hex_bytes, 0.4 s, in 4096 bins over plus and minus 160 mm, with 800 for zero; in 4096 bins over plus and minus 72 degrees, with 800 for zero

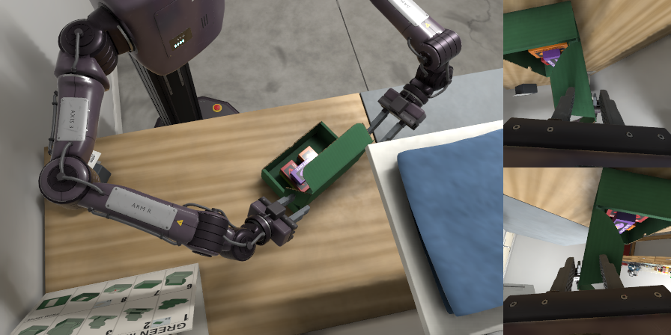R 119 872 208, 71 48 52, -68 26 69, 37. L 333 872 391, -62 48 -62, 57 -26 -78, 37. Base. Camera 1054, 1 94 33, 100 -1 0

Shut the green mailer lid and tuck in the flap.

7608558FA8028167F0A947587A29057FA815805AA5800800800
